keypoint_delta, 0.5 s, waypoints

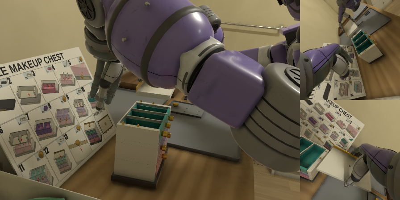R 52 236 891, -3 100 -5, -96 -2 26, 96, tips 5 -3 123, 22 109 123, 3 107 126, -12 108 121. L -76 198 565, -20 98 2, -12 0 -99, 24, tips 15 -27 124, 21 -66 126, 4 -66 126, -13 -66 121. Base. Camera 426, 3 32 95, 100 -9 0

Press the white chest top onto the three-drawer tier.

R479495355486500503512499496t499511501i500499501m500494501r500494502 L500500500500500495501500504t500500500i500500500m500500500r500500500 B500500500
